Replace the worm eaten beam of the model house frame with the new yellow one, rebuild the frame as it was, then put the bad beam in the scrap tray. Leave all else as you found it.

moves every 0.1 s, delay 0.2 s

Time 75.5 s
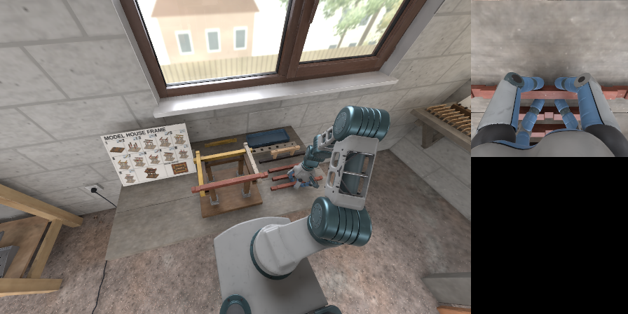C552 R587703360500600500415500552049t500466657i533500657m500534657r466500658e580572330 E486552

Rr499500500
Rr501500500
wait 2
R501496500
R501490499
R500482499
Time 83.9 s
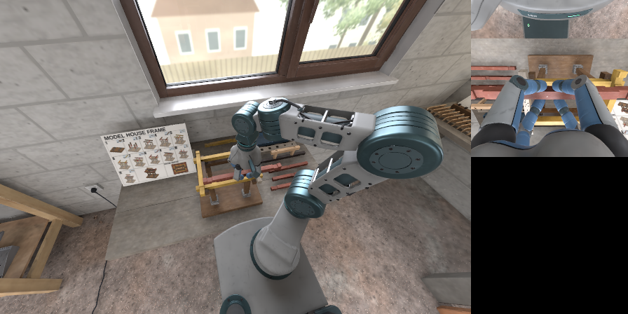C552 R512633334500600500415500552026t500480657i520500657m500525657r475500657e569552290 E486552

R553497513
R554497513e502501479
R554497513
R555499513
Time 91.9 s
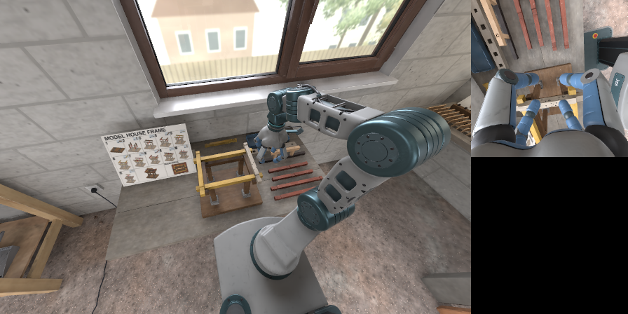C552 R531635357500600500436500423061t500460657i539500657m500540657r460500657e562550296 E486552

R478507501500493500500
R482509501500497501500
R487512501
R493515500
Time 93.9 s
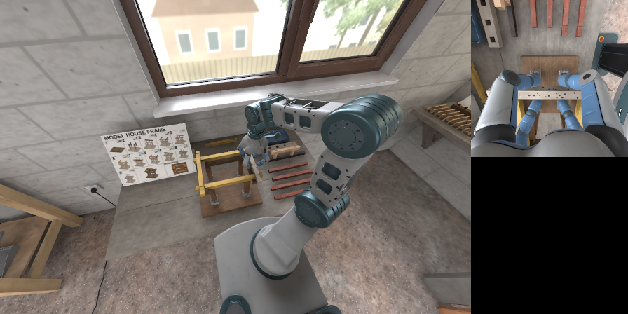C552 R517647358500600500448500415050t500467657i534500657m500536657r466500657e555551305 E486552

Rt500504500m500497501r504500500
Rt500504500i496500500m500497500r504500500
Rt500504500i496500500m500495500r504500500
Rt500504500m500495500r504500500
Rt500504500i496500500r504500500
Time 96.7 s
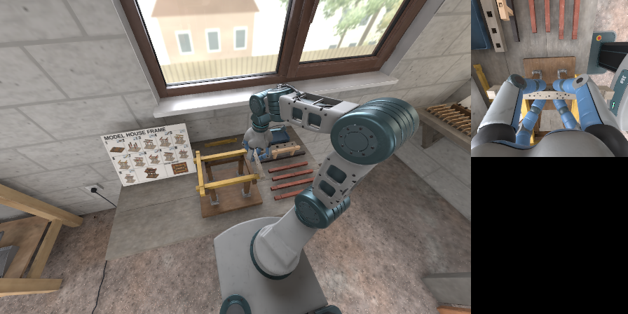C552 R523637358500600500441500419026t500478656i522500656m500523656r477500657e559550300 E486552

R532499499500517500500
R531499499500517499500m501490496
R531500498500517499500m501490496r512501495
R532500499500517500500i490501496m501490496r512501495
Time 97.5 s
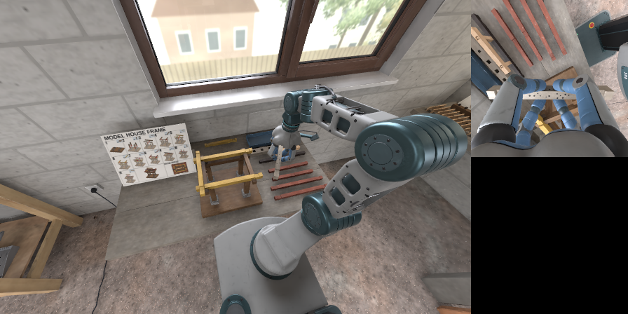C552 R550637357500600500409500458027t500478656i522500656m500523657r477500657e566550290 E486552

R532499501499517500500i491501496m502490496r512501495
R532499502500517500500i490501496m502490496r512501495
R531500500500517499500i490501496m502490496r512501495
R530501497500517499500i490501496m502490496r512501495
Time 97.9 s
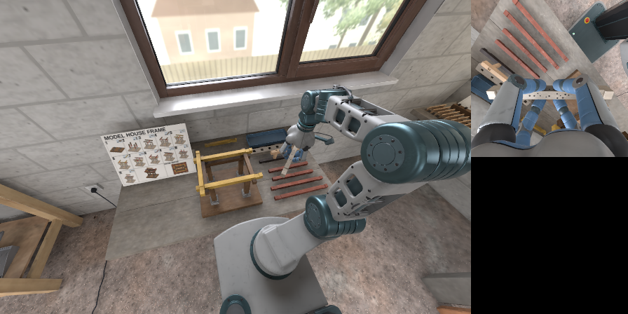C552 R564636357500600500402500481027t500478656i522500656m500523657r477500657e567550288 E486552

R530504495500517500500i490501496m502490496r512501495
R529508493500517500500t500507498i490501496m502490496r512501495
R527512490500516500500i490501496m502490496r512501495
R524516488500516499500i490501496m502490496r512501495
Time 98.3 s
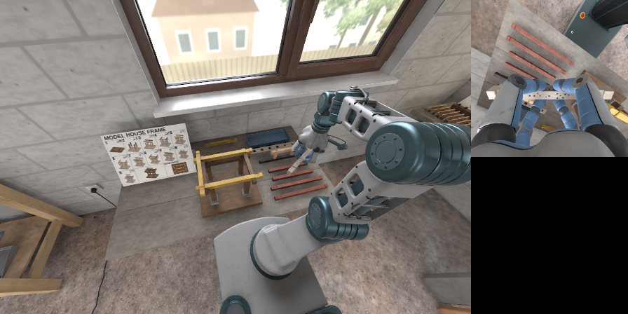C552 R577638355500600500400500506027t500478657i522500657m500523657r477500657e569550288 E486552

R522519486500517499500i490501496m502490496r512501495e508501495
R518522485500517500500i490501496m502490496r512501495
R513524484501517500500i490501496m502490496r512501495
R509526484501517499500i490501496m502490496r512501495
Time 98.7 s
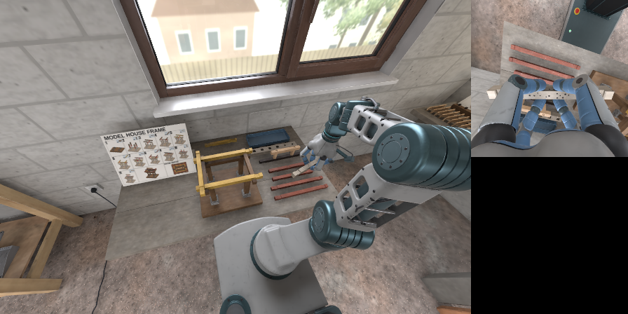C552 R586646350500600499405500530026t500478657i522500657m500523657r477500657e572550287 E486552

R507526483500516499500i490501496m502490496r512501495
R507526483500511500500i490501496m502490496r512501495
R506526485500506500500i490501496m502490496r512501495
R505526486i490501495m503490496r512501495
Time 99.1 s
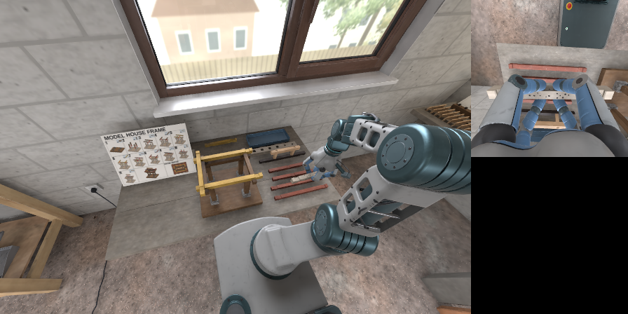C552 R590658343500600500414500550026t500478657i522500657m500523657r477500657e573551286 E486552

R505526486500501500500i490501495m503490496r512501495
R505527486i490501495m503490496r512501495
R504529487i490501496m503490496r512501495e510507510
R504530490i490501496m503490496r512501495
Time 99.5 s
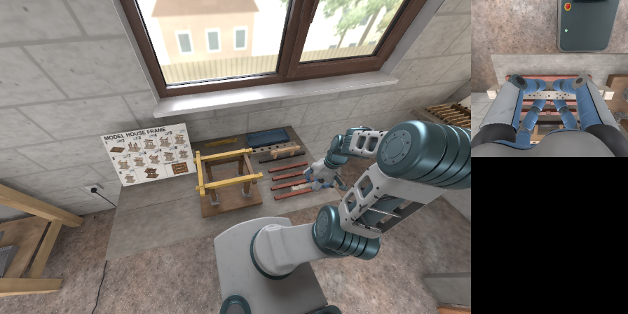C552 R592669337500600500415500553026t500478657i522500657m500523657r477500657e576552290 E486552

R505529492i490501496m503490496r511501495e511511514
R503529494i490501496m503490496r511501495
R502528495i490501496m503490496r511501495
R501526498i490501495m503490496r511501495
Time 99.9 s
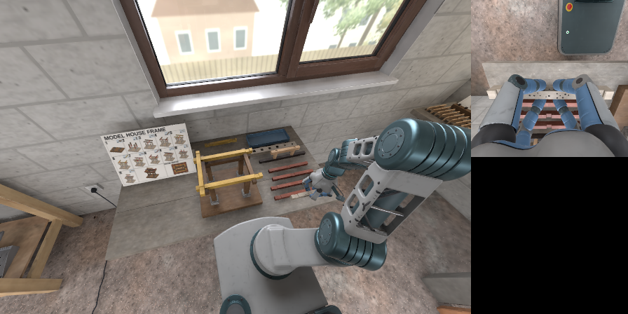C552 R593682333500600500415500552026t500478657i522500657m500523657r477500657e580557296 E486552

R501524500i490501495m503490496r511501495
R501521500i490501495m503490496r511501495
R500518499i491501496m503490496r511501495
R499516500i491501496m503490496r511501495
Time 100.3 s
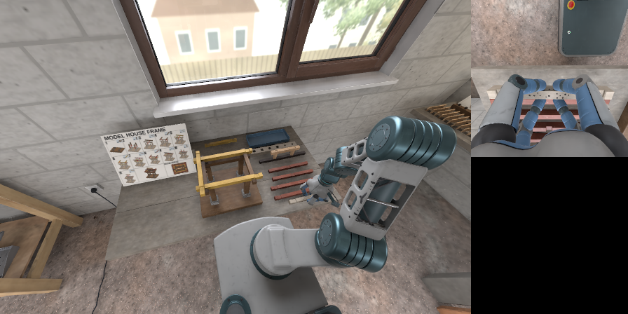C552 R594693333500600500415500552026t500478657i522500657m500523657r477500657e584562305 E486552

R499515500i491501496m503490496r511501495
R500513500i490501496m503490496r511501495
R500511500i490501496m503490496r511501495
R500509500t501507497i490501496m503490496r511501495
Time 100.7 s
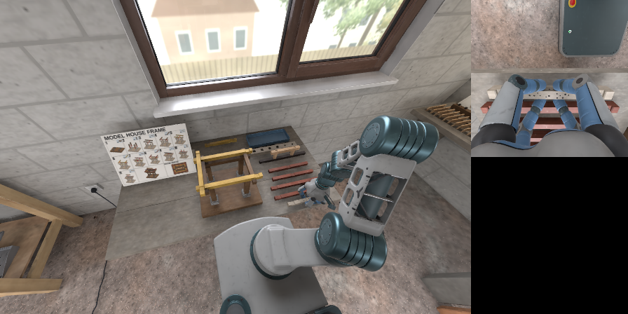C552 R594700332500600500415500552026t500478657i522500657m500523657r477500657e586566311 E486552

R500507500i490501496m503490496r511501495
R500504499i490501496m503490496r511501495
R500502500i490501496m503490496r511501495
Ri490501495m503490495r511501495
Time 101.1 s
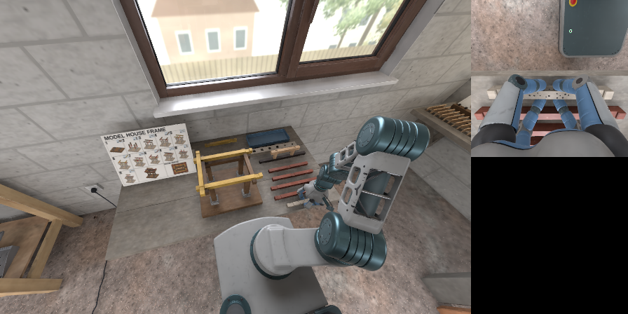C552 R594703332500600500415500552026t500478657i522500657m500523657r477500657e587568313 E486552

Ri491502496m503490496r511501495
Ri491502496m503490496r511502495
Ri491502496m503490496r511502495
Ri491502496m503490496r511502496
Rt500504499i495501498m502495498r505501498
Rt500500501i500500501m500500499r500500499
Rt500498500i502500500m500502500r498500500
Rt500496500i504500500m500504500r496500500
Rt500489499i511500499m500510500r490500500
Rt500482499i518500500m500518500r482500500
Rt500487500i514500500m500512500r487500500
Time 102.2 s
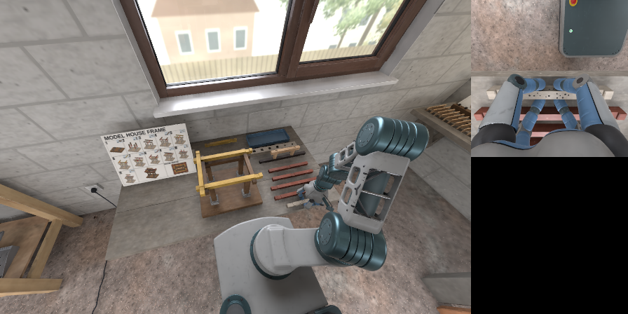C552 R594703332500600500415500552033t500474658i525500657m500527657r474500657e587569313 E486552

Rt500494500i507500500r494500500
Rm500501500
hold
hold
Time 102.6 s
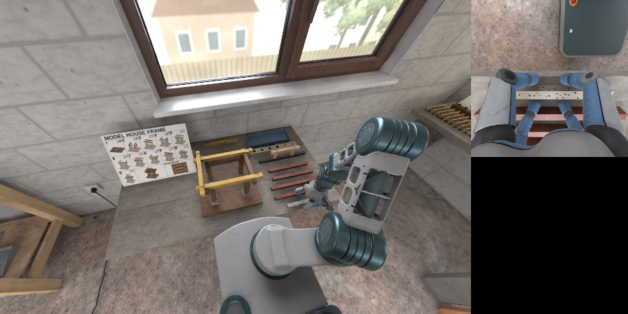C552 R594703332500600500415500552061t500460657i540500657m500540657r460500657e587569313 E486552

hold
R500496500t500501500i498500500m500498500r502500500
R499490500t500504499i493500498m500493498r507500498
R499481501t500501500i498500500m500498500r502500500
R499473500t500504499i495500499m500494499r506500499
R499463500t500500501i500500501m500500501r500500501
R498455500i502500501m500502501r497500501e486477459
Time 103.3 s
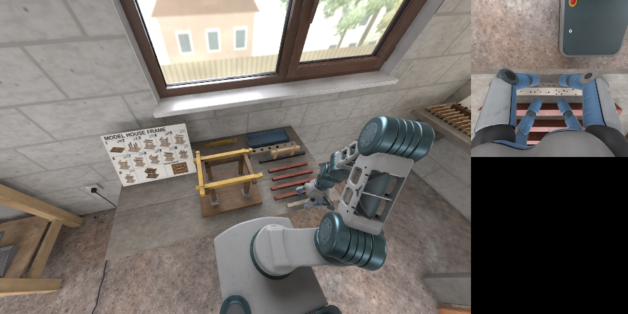C552 R594697333500600500415500552055t500462657i536500656m500536656r464500657e584563308 E486552

R494451504r496500501
R488450508t500499500
R481451513
R476453517
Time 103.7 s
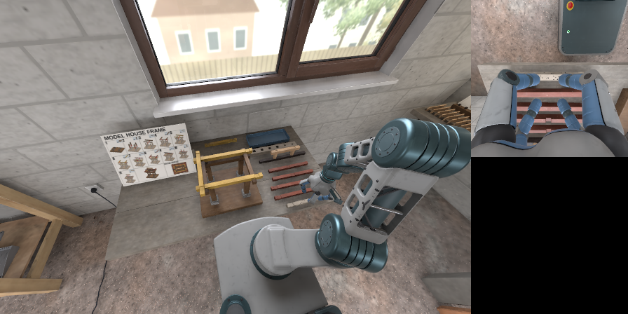C552 R592678334501600501415500552056t500462658i537500657m500537657r463500657e577554291 E486552

R472455520
R470458522
R469460523
R470461522
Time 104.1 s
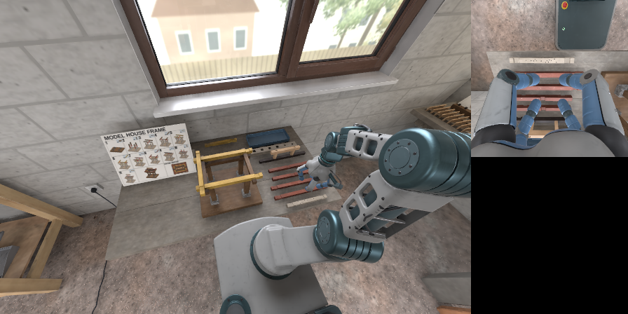C552 R582658341501600500415500553057t500462657i538500657m500537657r462500657e572550283 E486552

R469463523500500501500
R466466525501500501500
R462473527502500501500
R459480528502500501500
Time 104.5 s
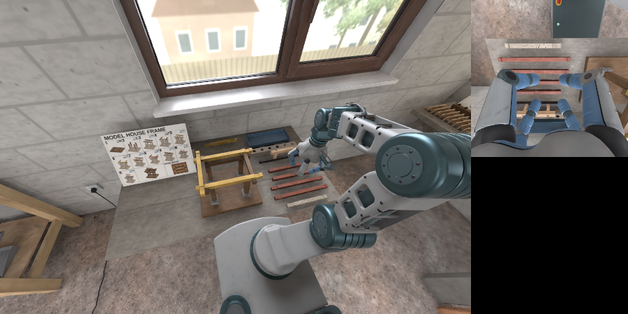C552 R569642350500600501415500553057t500462657i538500657m500537657r462500657e569550283 E486552

R456488530503499501500
R454494531503499501500
R453497531503500501500
R454499531503500501500
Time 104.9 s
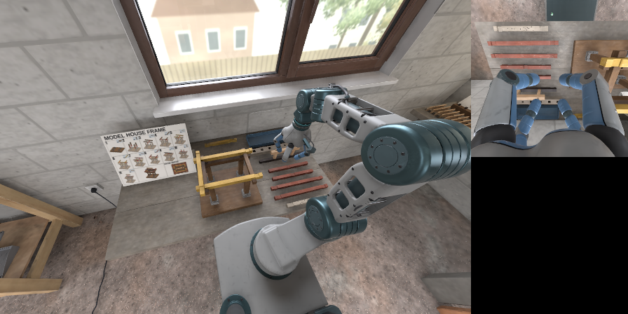C552 R551634362500600505415497552057t500462657i538500657m500537657r462500657e565550293 E486552

R454500532503500501500
R454500533503500501500
R453499532503500501500
R453498530503500501500e477508530
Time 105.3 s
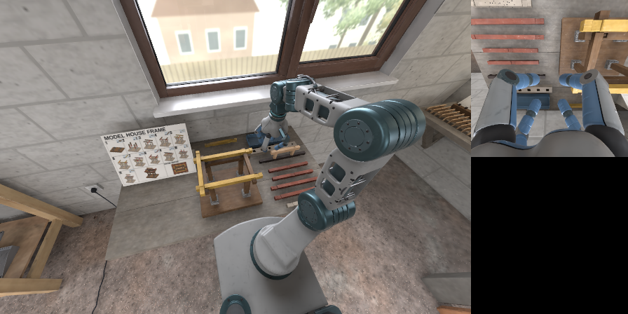C552 R532634376499600508415495552057t500462657i538500657m500538657r462500657e556551308 E486552

R454499530504500501500
R455502530504500501500
R455505531503499501500
R457509532503500501500
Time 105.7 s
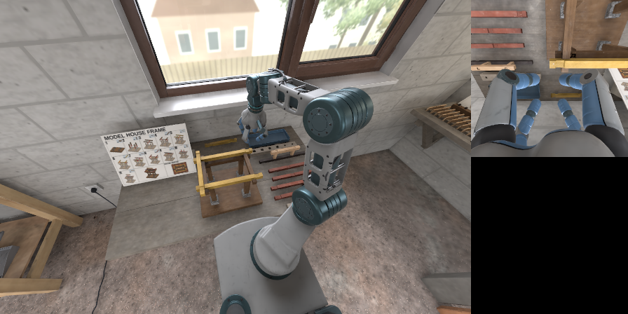C552 R512634389498599512415492552057t500462657i538500657m500538657r462500657e545555321 E486552

R461518531504500501500
R464528529504500501500
R468536527504500501500
R472541526504500501500
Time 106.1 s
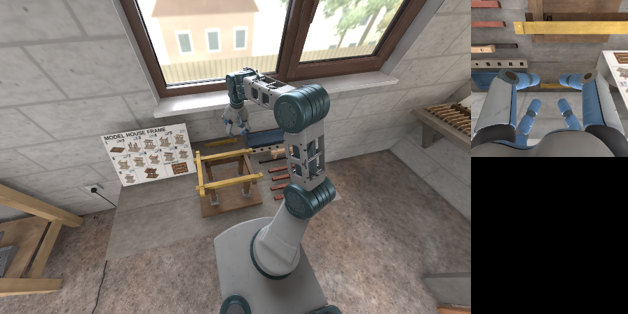C552 R494639403497599515415489551057t500462657i538500657m500538657r462500657e532561334 E486552

R477544524
R481545524e481528525
R484544525501500501500
R486541525
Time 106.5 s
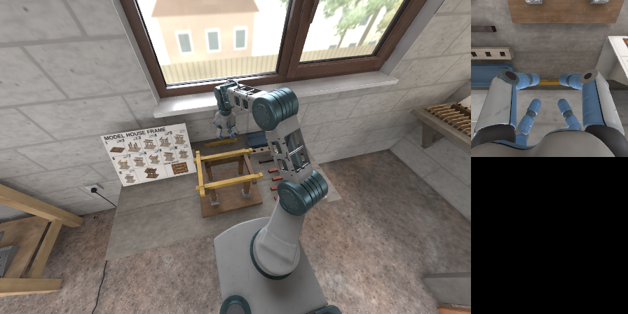C552 R483657413496598518415487551057t500462657i538500657m500538657r462500657e521572346 E486552

R486539525
R488536524
R493532522
R496528521
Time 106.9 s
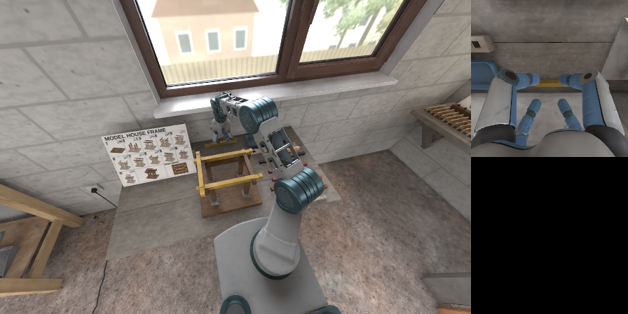C552 R476675424496598518415487551057t500462657i538500657m500538657r462500657e513585356 E486552

R497523518
R497519515
R498515512
R498512509
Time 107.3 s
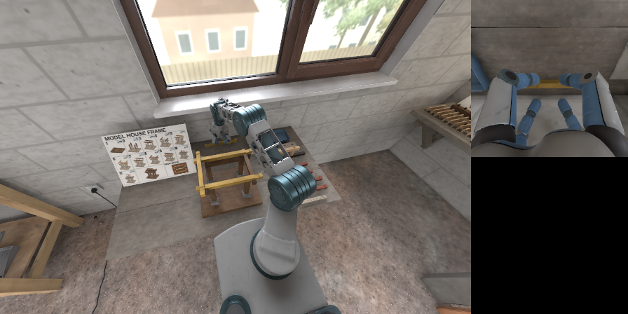C552 R474686432496598518415487551057t500462657i538500657m500538657r462500657e509595363 E486552

R499509506
R500506504
R500502503
hold
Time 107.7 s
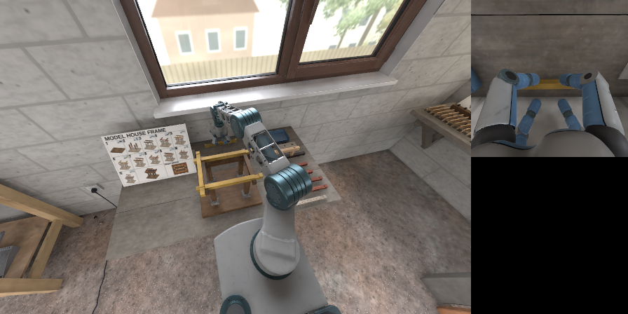C552 R473691436496598519415486551057t500462657i538500657m500538657r462500657e508599365 E486552

hold
hold
R500501501t500502499i497500499m500497499r503500499
R500503502t500505499i493500498m500492498r508500498
R501506504t500501500i498500500m500498500r502500500
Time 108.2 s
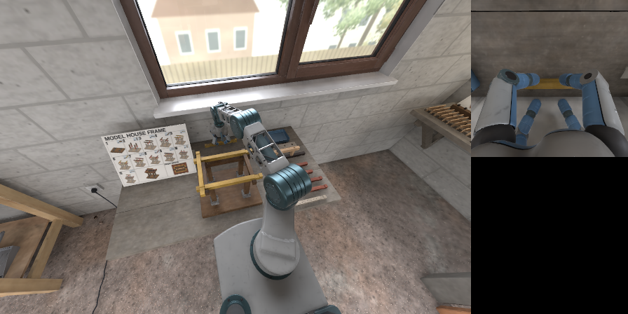C552 R473691436496598519415486551057t500462657i538500657m500538657r462500657e507599365 E486552

R501507506t500503500i495500499m500495499r505500499
R501508507500499500500t500500501i501500501m500500501r500500501
R500509507t500503499i495500499m500495499r505500499
R499510506t500500501i502500501m500503501r498500501
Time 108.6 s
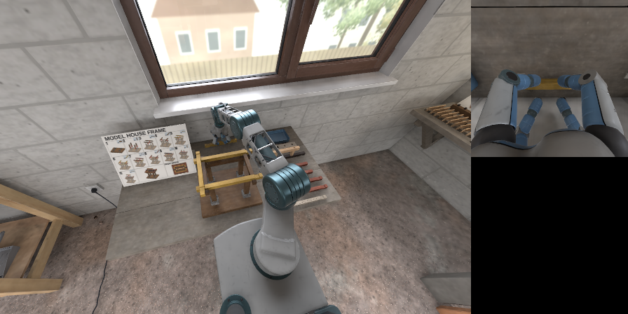C552 R473694438496598519415486551048t500465657i533500656m500532656r467500656e507603367 E486552

R499511505m500503501
R499511503t500499501
R499511502
R499510502
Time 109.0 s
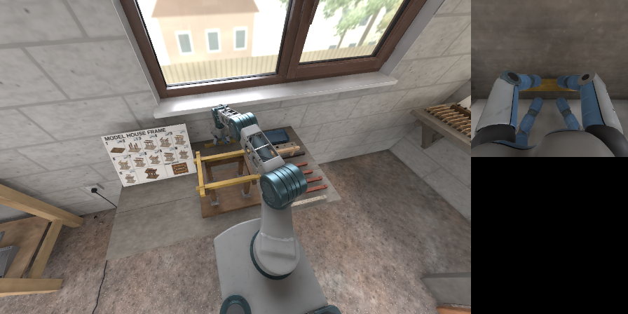C552 R473698440496598519415487550049t500466658i534500657m500534657r467500657e505607369 E486552

R499507502
R500504501
R500503500
hold
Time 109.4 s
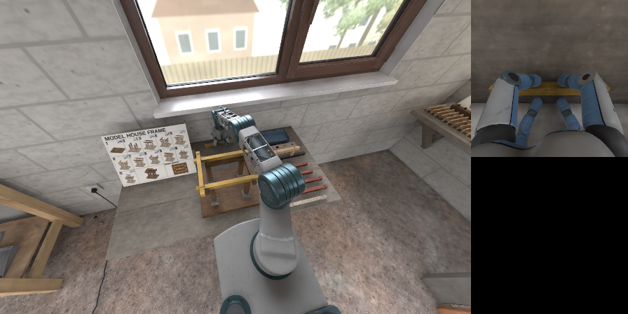C552 R473702441496598519415486550050t500465658i534500657m500534657r466500657e505610369 E486552

hold
hold
R500501500500499500500t500506500i496500500m500495500r505500500
hold
R500501500t500506500i496500500m500495500r505500500
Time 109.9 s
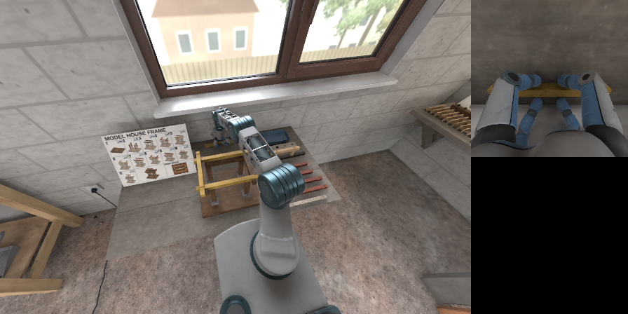C552 R473702441495598519415486550050t500466658i534500657m500534657r466500657e504610369 E486552

Rt500506500i496500500m500495500r505500500
Rt500506500i496500500m500495500r505500500
Rt500506499i496500500m500495500r505500500
Ri496500500m500495500r505500500
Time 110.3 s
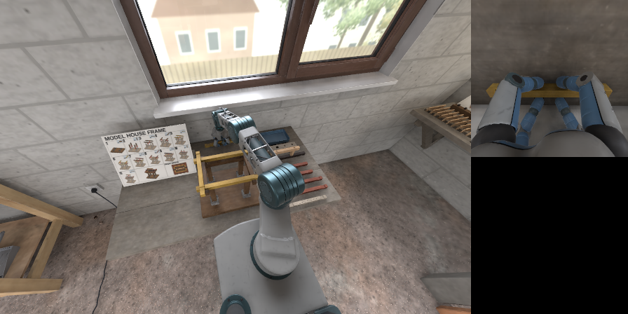C552 R473703441495598519414486550035t500474658i529500657m500528657r472500657e504610369 E486552

Rt500500499i496500500m500499500r499500500
Ri496500501m500501500
Rt500502500i499500500m500497499r504500499
Rt500506499i495500498m500491497r510500497
Rt500508497i491500495m500486495r514500495
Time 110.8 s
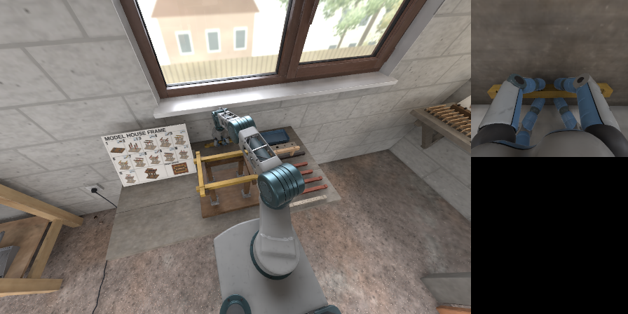C552 R473703441495598519414486550031t500476657i525500658m500526658r473500658e504610369 E486552

Rt500509496i488500494m500487494r514500494
Ri489500495r512500495
Rm500489495
hold
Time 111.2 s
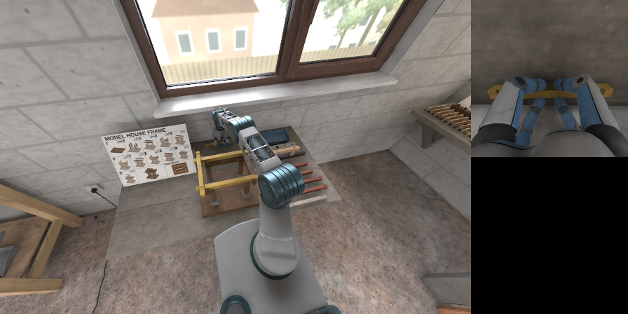C552 R473703441495598519414486550026t500478657i523500657m500522657r477500657e504610369 E486552

hold
R500499499
R500498499
R501495498
R502494497
R502492496
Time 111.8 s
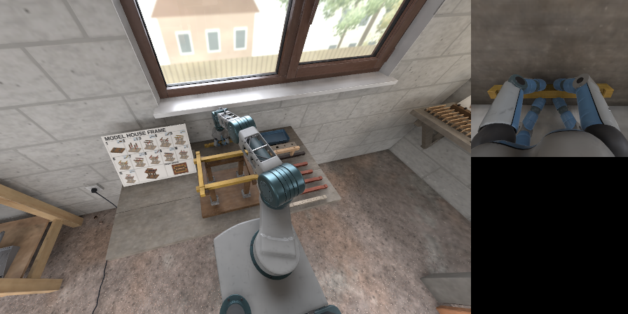C552 R473702441495598519414486550026t500478657i523500657m500522657r477500657e505609369 E486552

R501491495e505493496
R500490496
R502490496
R502492497
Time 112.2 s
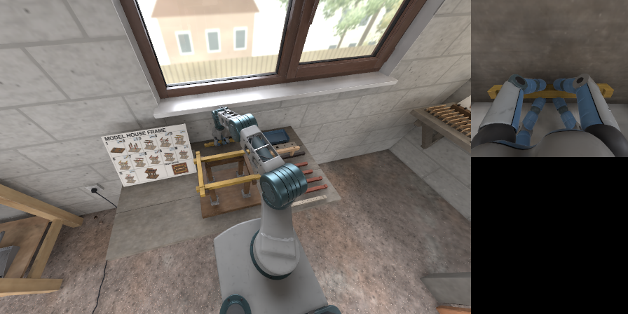C552 R473699439495598519414486550026t500478657i523500657m500522657r477500657e506607367 E486552

R501493498
hold
hold
hold
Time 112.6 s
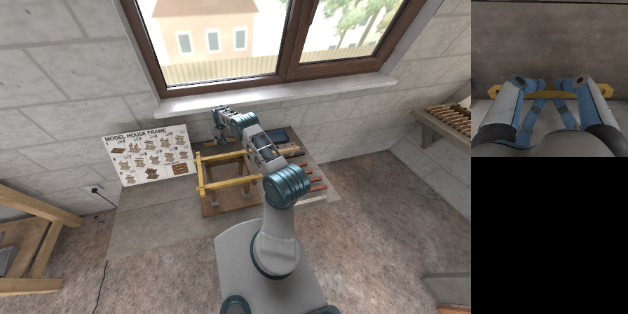C552 R474696438495598519414486550026t500478657i523500657m500522657r477500657e507604367 E486552

R500499500
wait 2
R501498498
R502496497i490499495r512499495
R503492494i490499495m499490496r512499495
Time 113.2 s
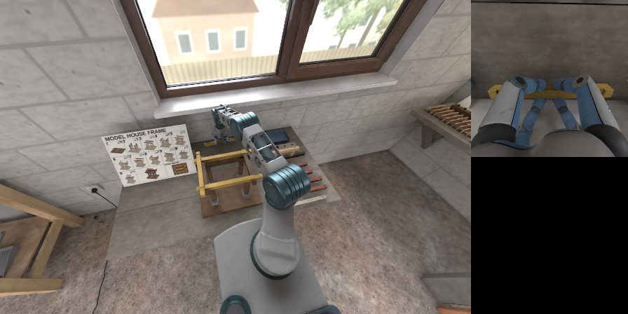C552 R474696438495598519414486550026t500478657i523500657m500522657r477500657e507604367 E486552

R503489492i490499495m499490496r512499495
R504486489i490499496m499490496r512499495
R505484487i490499495r512499495
R505482486i490498496r512498495
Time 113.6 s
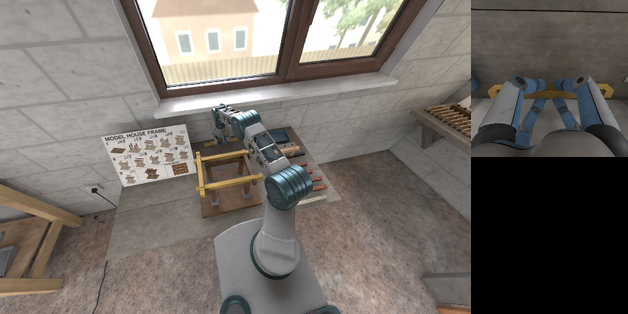C552 R475693435495598519414486550026t500478657i523500656m500522657r477500657e510598364 E486552

R505480486i490498495r512498495
R505480485i490498496r512498495
R506480484i490498496r512498495
R506480484i490498496m499489495r512498495
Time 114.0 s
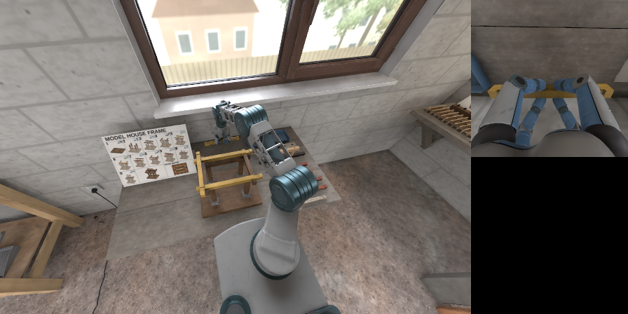C552 R477685429495598519414486550026t500478657i523500656m500522657r477500657e513590359 E486552

R506479485i490498495m499490495r511498495
R506479485i490498495m499490495r511498495
R507479485i490498496m499490496r512498495
R508478486i490498496m499490496r512498495
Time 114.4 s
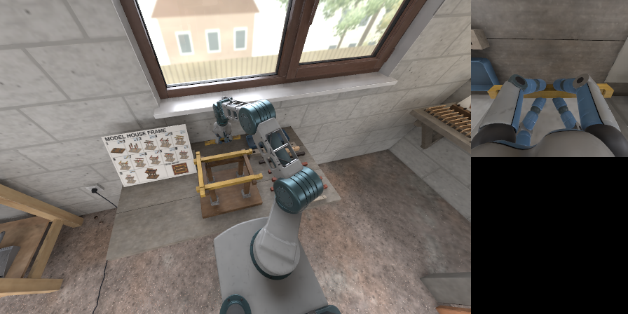C552 R479676423495598519414486550026t500478657i523500656m500522657r477500657e517581353 E486552

R508478488i490498496m499490496r512498495
R508478489i490498496m499490496r511498495
R508479490i490498496m499490496r512498495
R507478491500500500500i490498496m499490496r512498495e511491488
